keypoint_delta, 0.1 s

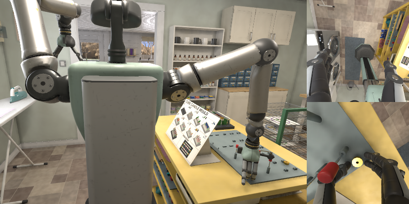R 479 566 780, 0 100 0, -37 0 -93, 32, tips 0 -26 145, 23 24 147, 0 24 146, -23 100 132. L -478 71 1050, 0 100 0, 97 0 24, 126, tips 0 76 145, 23 -74 147, 0 -74 147, -23 -74 147. Base. Camera 1432, 1 26 96, 100 -3 0

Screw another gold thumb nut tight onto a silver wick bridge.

R500501500493499482506499515t500507500i500494500m500494500r500504497 L500500500 B500500500
